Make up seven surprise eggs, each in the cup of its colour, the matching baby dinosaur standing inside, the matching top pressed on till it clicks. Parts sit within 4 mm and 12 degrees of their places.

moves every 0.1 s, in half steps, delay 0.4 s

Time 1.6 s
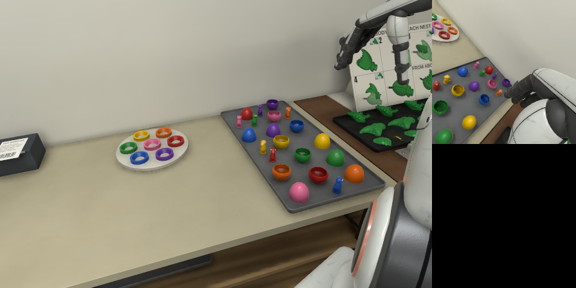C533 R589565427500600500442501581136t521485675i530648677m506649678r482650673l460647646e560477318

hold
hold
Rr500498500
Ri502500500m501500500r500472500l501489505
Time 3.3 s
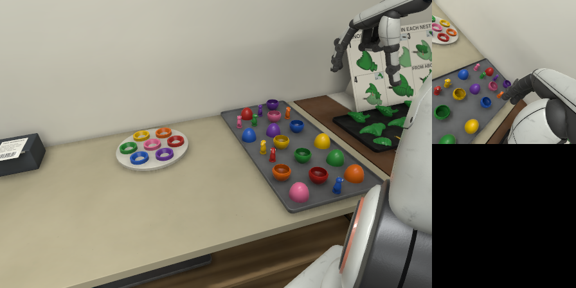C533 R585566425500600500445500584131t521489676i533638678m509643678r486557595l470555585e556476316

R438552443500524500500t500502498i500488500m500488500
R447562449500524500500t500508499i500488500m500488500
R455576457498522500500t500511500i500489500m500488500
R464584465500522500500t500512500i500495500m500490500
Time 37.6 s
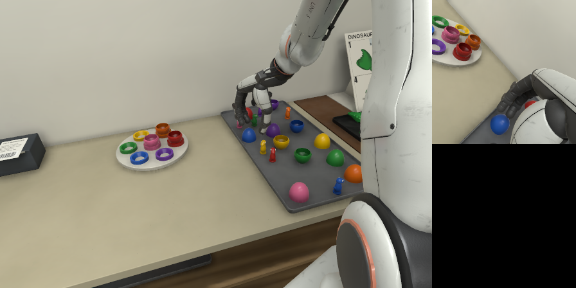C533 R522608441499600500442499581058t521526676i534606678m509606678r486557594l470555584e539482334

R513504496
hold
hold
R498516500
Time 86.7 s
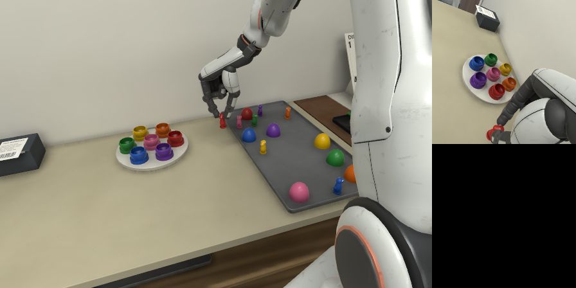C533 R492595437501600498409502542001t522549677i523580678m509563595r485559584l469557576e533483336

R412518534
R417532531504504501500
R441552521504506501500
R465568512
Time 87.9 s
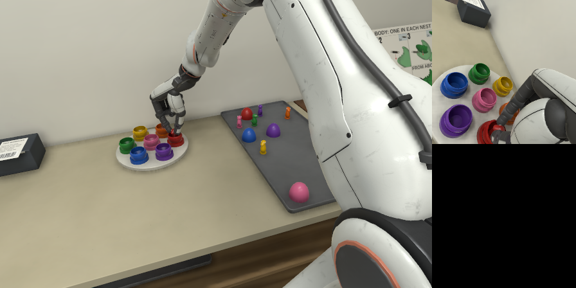C533 R454614451501600500413501549001t522549677i523580678m509563595r485559584l469557576e514502352

Rt500502499i500498499
Rt500501500i500500501
Rt500499500i500501500
R500498498t500498500i500502500
R500496500t500498500i499503499
R504490501t500497500i499504500
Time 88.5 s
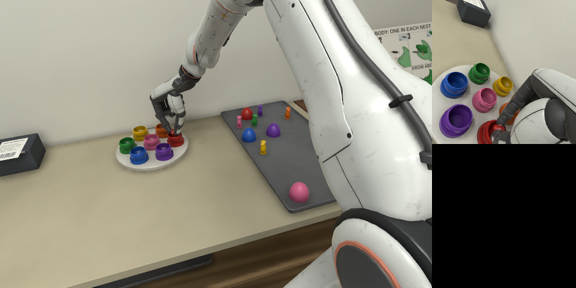C533 R454614451501600500413500549001t522549677i523580678m509563595r485559584l469557576e514502352

R517480507t500492500i499510500m500500503r500499503l500499502
R536474515i499511500m500498505r500498507l500500504
R564480527t500496500i499508500m500498506l500500504
R587490535m500498505r500499506l501500502
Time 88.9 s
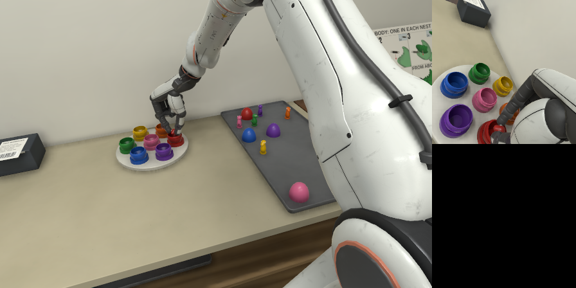C533 R454614451501600500413500549004t521546677i523581678m509563595r485559584l469557576e514502352

R600496542m499500503r500500503l501500502
R602498542m499501503r500500503l501500502
R600500540l500500502
R601500538m500501502l500499502
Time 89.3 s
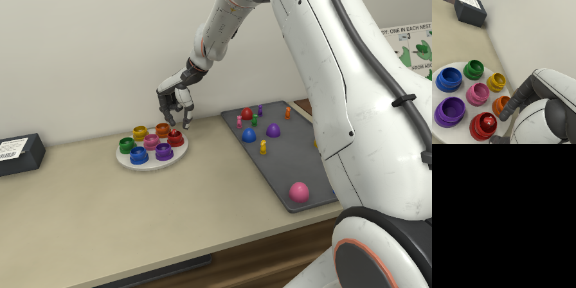C533 R462610455501600500413500549016t521539677i522592678m509561600r486557590l469557580e518501352

R602500540m500501502
R598502541l501499501
R589506537
R572508530
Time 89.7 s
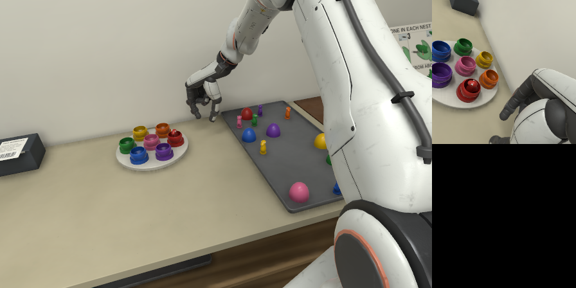C533 R483610464500600500413500549017t521539677i521594678m509561604r486557594l469557583e527505357

R542506516
hold
hold
hold
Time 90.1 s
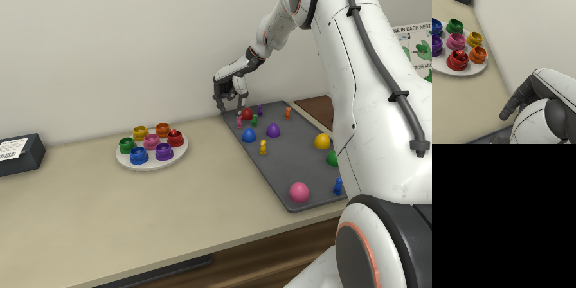C533 R505611473500600500413500549017t521539677i521594678m509562605r486557594l470555584e536513363

R500508500
R502518500
R500522498
R500518498
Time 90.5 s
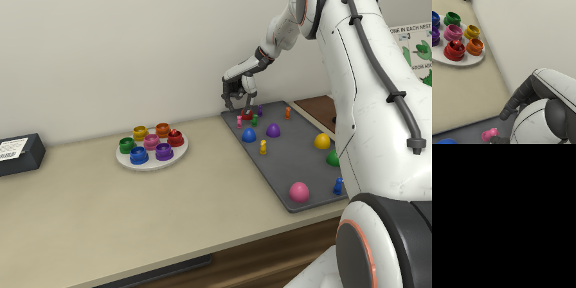C533 R510612476500600500413500549017t521539677i521594678m509562605r486557594l470555584e539516365

R498514498
R498510498
hold
hold
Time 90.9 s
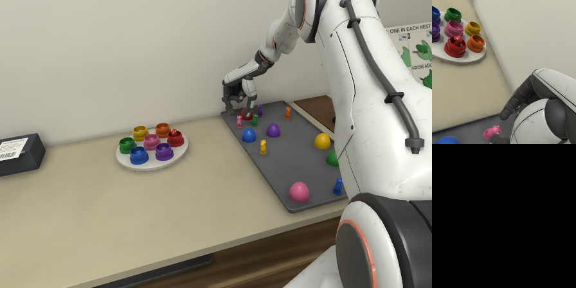C533 R510616476500600500413501549017t521539677i521594678m509562605r486557594l470555584e539518366

hold
Rt500505500i500495500
hold
Rt500505500i500494500
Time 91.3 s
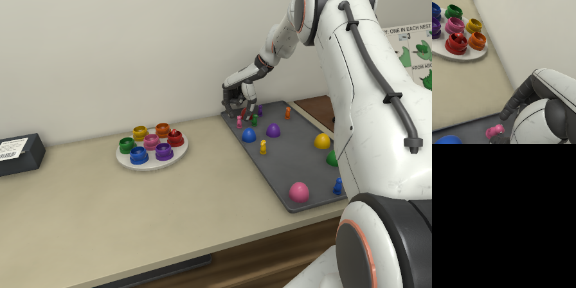C533 R510618476500600500413500549017t521539677i521594678m509562605r486557594l470555584e539519366

Rt500504500i501494500
Rt500504500i501494500
Rt500504500i501494500
Rt499505500i500494500
Rt499505500i500494500
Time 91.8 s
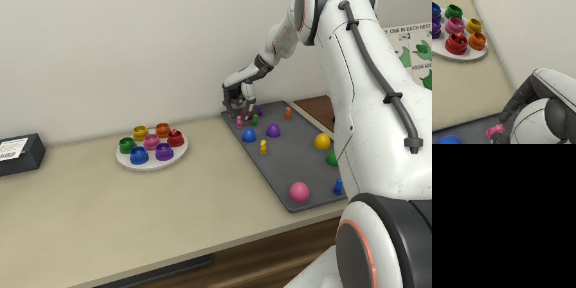C533 R510618476500600500413500549009t522545677i522588678m509562606r486557594l470555584e539519366

R500498498t500503499i500497499m500500499r500500499
Rt501505498i501495498m500500496r500501496l500501497
Rm500499495r500500496l501501496
Rt501508498i501492498m500500495r500500496
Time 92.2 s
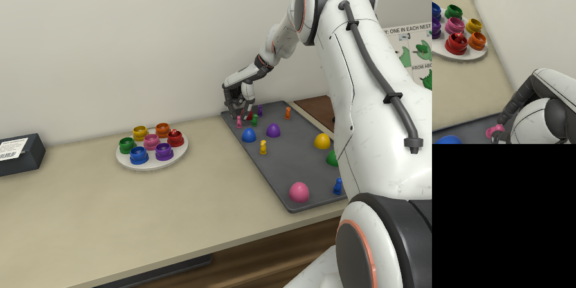C533 R510618476500600500413500549002t521549677i522582679m509562606r486557594l470555584e539519366

Ri501493498m500500495r500500496l501501497
R500492498m500500496r500500496l500501497
R500484498m500500496r500501496l500501497
R498466498500502500500
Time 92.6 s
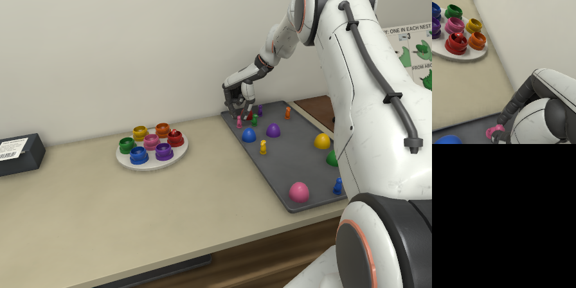C533 R510618476500600500413500549001t521549677i523581679m509562601r486557590l470556581e539519366

R496446497
R485424493500504500500m500500498r500502498l501500499
R468410486500506500500
R465424483500506500500
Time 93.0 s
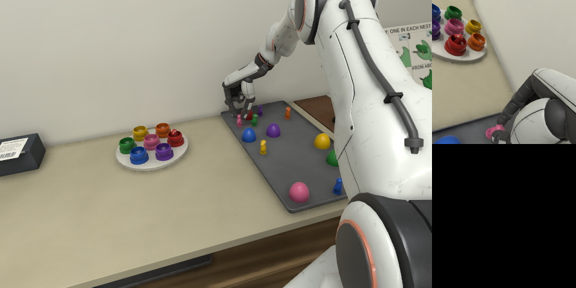C533 R510616476500600500413500549001t521549677i523580679m509562596r486558586l469558577e539519366

R480462490
hold
R502500498
hold
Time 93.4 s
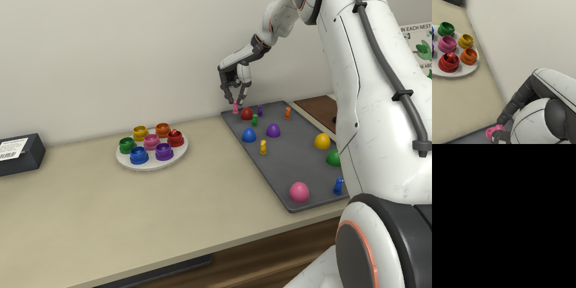C533 R506600475500600500415500552001t521549677i523580679m509563594r486559584l470558576e537510362

R487488491500502500500
R465472483500504500500
R437466476500506500500
R418474470500506500500
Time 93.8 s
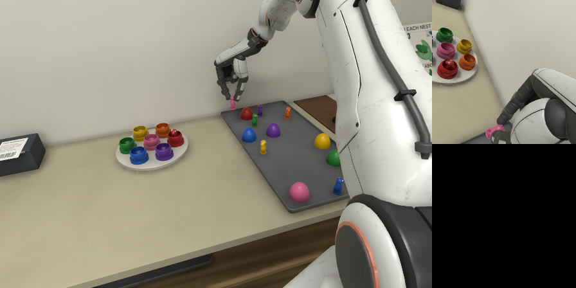C533 R504598474500600500415500553001t521549677i523580679m509563594r486559584l470558576e536508360

R409488466500506498500
R406490461500508498500
R410492462502508500500
R408494462502506500500
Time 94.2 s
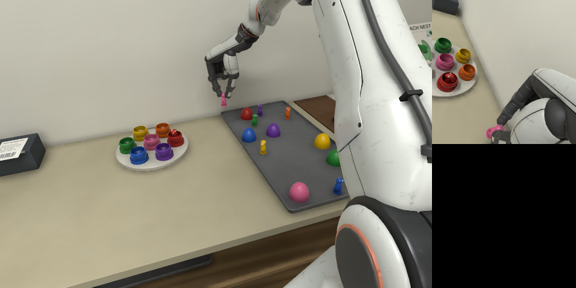C533 R495593470500600500417500556001t521549677i523580679m509563594r486559584l470558576e533503357

R405500463500506500500
R405502463500508500500
R407504464502508500500
R409506464502506502500
